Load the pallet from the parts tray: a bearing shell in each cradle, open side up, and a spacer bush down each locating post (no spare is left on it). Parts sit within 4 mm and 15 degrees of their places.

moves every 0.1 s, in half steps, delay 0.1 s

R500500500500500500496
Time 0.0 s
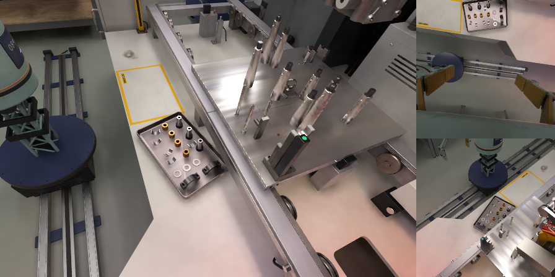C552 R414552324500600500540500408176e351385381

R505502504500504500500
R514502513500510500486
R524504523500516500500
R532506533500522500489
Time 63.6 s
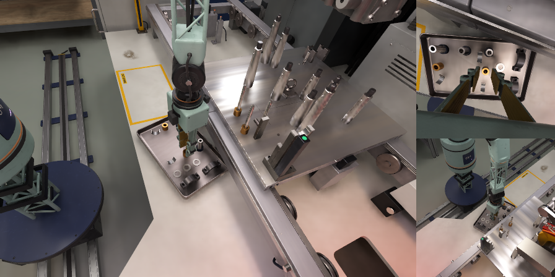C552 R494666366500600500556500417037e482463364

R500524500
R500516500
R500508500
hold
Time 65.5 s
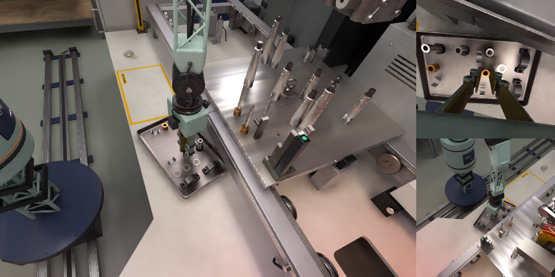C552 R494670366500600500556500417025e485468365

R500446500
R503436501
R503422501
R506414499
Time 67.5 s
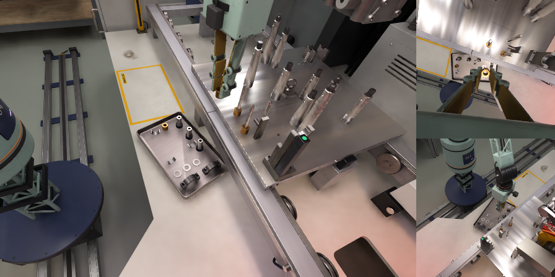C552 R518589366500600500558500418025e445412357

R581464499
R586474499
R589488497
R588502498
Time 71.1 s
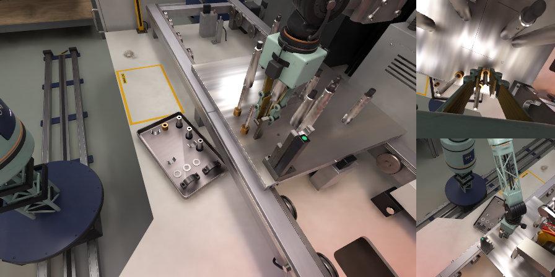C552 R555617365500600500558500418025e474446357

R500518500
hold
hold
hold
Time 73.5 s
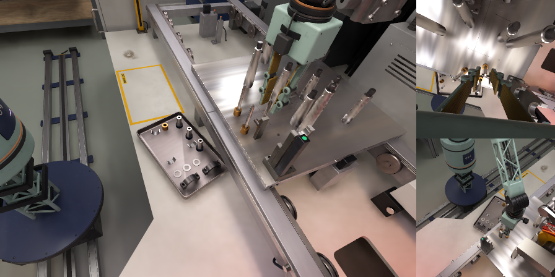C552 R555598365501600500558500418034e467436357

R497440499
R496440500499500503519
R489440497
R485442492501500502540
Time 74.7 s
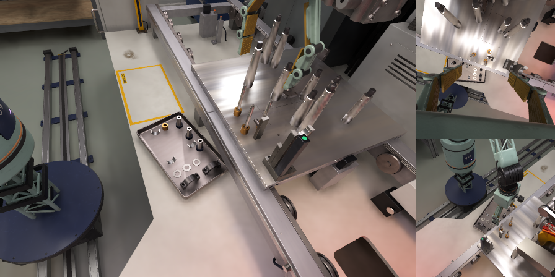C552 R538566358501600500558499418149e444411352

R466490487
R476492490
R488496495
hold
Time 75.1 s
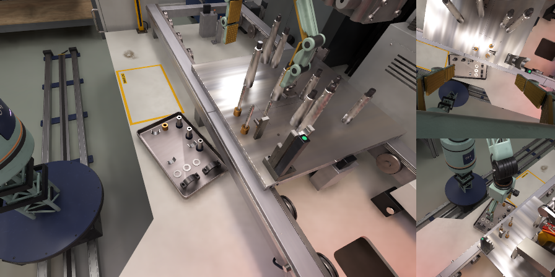C552 R531564355501600500558499418176e438406350

R500502500
hold
hold
hold
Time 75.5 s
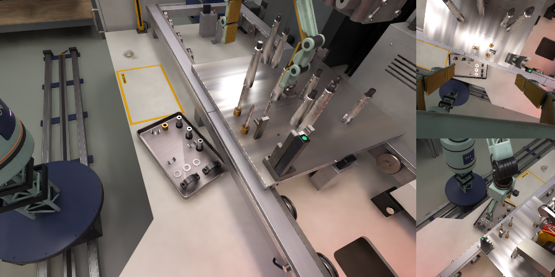C552 R531564355500600500558500418176e438406350

hold
hold
hold
hold
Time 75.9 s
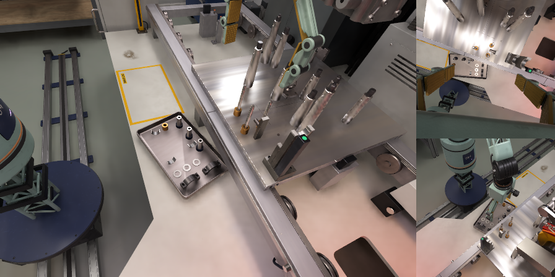C552 R531564355500600500558500418176e439406350

hold
hold
hold
hold
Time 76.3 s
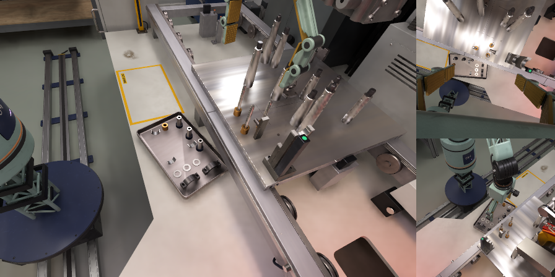C552 R531564355500600500558500418176e439406350

done
